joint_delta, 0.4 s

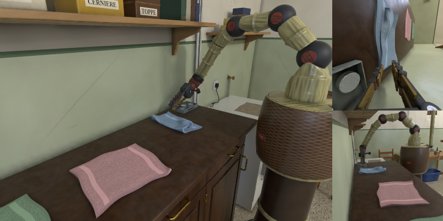R joints 55 45 41 61 69 67 -56, 589 -380 59, 66 55 -51, 38 34 86, 28. Torso joints 466. Camera 735 820 493, -7 -93 -36, -100 8 -1

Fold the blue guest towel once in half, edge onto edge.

R489387524617501402619500
